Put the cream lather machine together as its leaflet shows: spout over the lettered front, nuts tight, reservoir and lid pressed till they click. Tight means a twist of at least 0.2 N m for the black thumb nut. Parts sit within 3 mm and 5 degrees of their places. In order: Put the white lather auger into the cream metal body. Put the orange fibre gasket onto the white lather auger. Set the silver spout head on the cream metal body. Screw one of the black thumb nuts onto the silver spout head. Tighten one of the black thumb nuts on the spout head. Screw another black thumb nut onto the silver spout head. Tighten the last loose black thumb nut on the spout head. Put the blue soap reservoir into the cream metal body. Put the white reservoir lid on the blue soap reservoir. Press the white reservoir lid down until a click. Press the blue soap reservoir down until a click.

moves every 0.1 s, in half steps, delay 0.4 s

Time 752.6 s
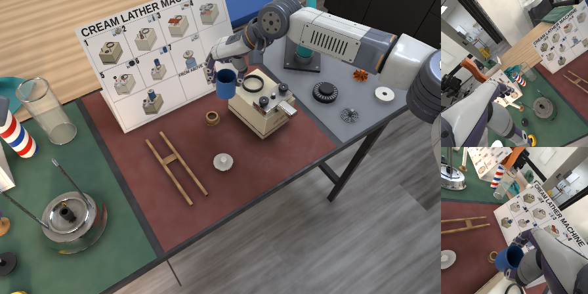C557 R503653397500600500406500533044t514517624i524576625m506575625r490543556l478541551e589601340 L420596298500600500554500416096t515512623i521394624m504394625r487393622l472396602e406596215

R542516529
R525518521
R511522510501500498500
R503520504t505536489m500483494
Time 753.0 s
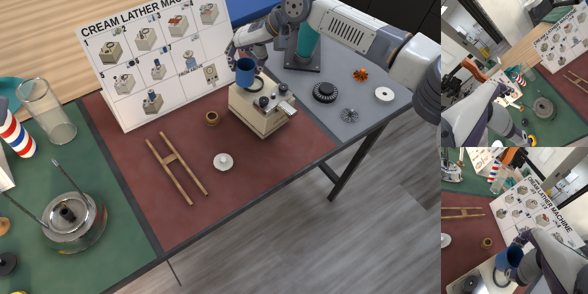C557 R516653407500600500406500533044t514517624i524576625m506575625r490543556l478541551e592602340 L420596298500600500554500416096t515512623i521394624m504394625r487393622l472396602e405595214

R500510500
hold
hold
hold
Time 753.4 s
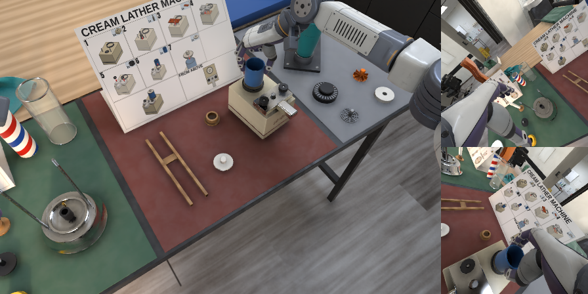C557 R520658410500600500406500533044t514517624i524576625m506575625r490543556l478541551e592605340 L420597298500600500554500416096t515512623i521394624m504394625r487393622l472396602e405595214

R500500500497500501500
R500500500496500503500
R500502500496500503500
R501504498
R501504498
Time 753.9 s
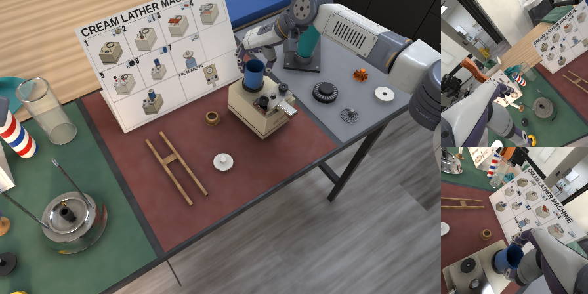C557 R520659410500600500406500533044t515517624i524576625m506575625r490543556l478541551e592606340 L420596298500600500554500416096t515512623i521394624m504394625r487393622l472396602e405595214

hold
R500502500
R500504500
R500506500
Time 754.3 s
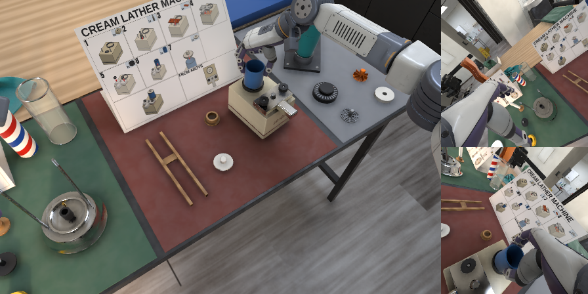C557 R521659410499600498406500533044t515517624i524576625m506575625r490543556l478541551e592606340 L420596298500600500554500416096t515512623i521394624m504394625r487393622l472396602e405595214

R501508498
R500506500
R499504502
hold
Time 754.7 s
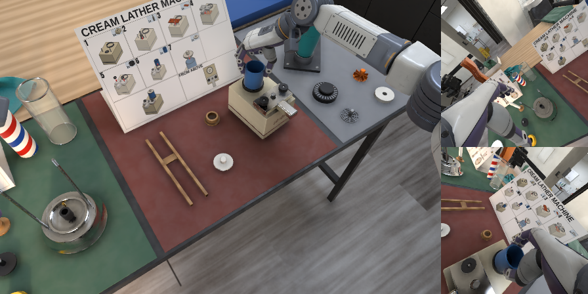C557 R521659410499600498406499533044t515517624i524576625m506575625r490543556l478541551e592607340 L420596298500600500554500416096t515512623i521394624m504394625r487393622l472396602e405595214

R500500500
hold
hold
R500500500t504541486i497478495m500481494
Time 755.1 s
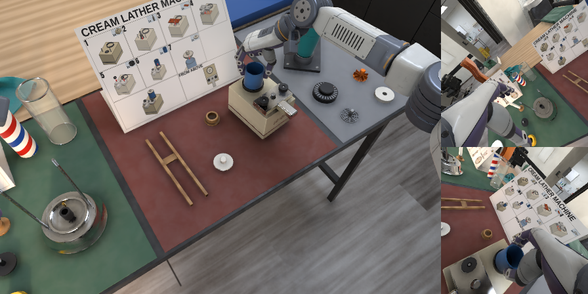C557 R521661410499600498406500533044t515517624i524576625m506575625r490543556l478541551e592607340 L420597298500600500554500416096t515512623i521394624m504394625r487393622l472396602e405595214

R500502500t504542485i497477494m499480493
R500504500
R500504500
R498506499
R498508499
R500510500
R500510500
R500512500
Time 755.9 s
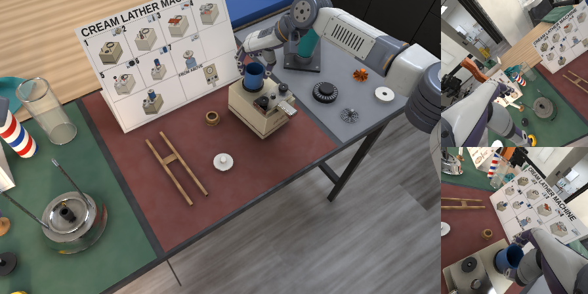C557 R521661410499600498406499533043t515517624i523576625m505575625r490543556l478541551e591608340 L420596298500600500554500416096t515512623i521394624m504394625r487393622l472396602e405595214

R500514500
R500516500
hold
hold
hold
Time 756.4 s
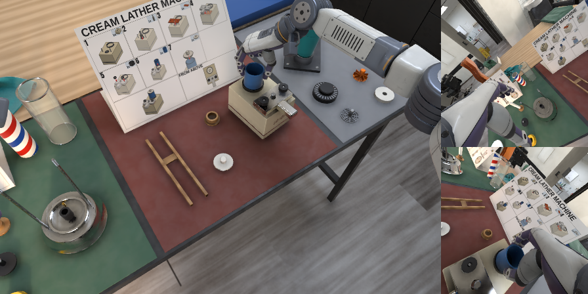C557 R520662410499600498406499533043t515517624i523576625m505575625r490543556l478541551e591608340 L420596297500600500554500416096t515512623i521394624m504394625r487393622l472396602e405595214

R500516500
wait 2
R500512500
R500506500
R500502500
R500498500
R500496500t503542485m501480493
hold
R500494500
hold
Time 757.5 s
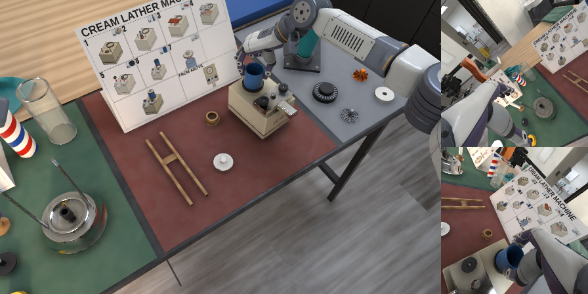C557 R520662410499600498406500533043t515517624i523576625m505575625r490543556l478541551e591608340 L420596298500600500554500416096t515512623i521394624m504394625r487393622l472396602e405595214

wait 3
R499496497t501522495i499488498m500490497
R499498497t500501500i500499500m500499500
Rt500498500i500502500m500502500
Rt500496500i500504500m500504500
Rt500490500i500510500m500510500r500499502l500499502
Rt500484499i500516499m500517499r500497503l500499504
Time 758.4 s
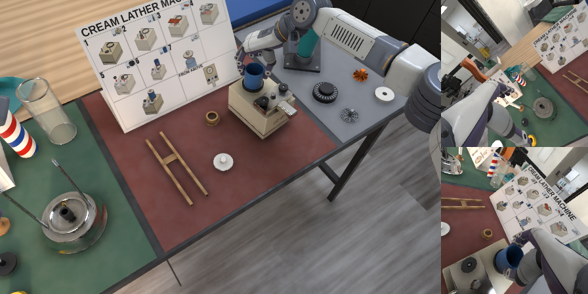C557 R520661411499600498406500534044t515517624i524576626m507575625r490543556l478541551e592608340 L420596298500600500554500416096t515512623i521394624m504394625r487393622l472396602e405595214

R502496501t500490500i500509500m500510500r500499505l500499503
R502490501t500497500r500499503l501499505
R500480500i500499500
R499472497r500499505l501499504e504480500
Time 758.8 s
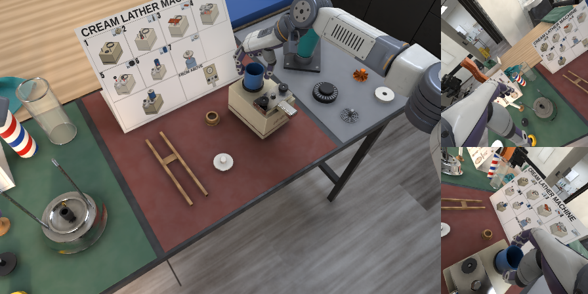C557 R520661410499600498406499533060t515509625i524584626m507583626r490542557l478541552e592608340 L420596298500600500554500416096t515512623i521394624m504394625r487393622l472396602e405595214

R498464495l500500502
R497462492t500501500r500500504
R498476495
R498490499
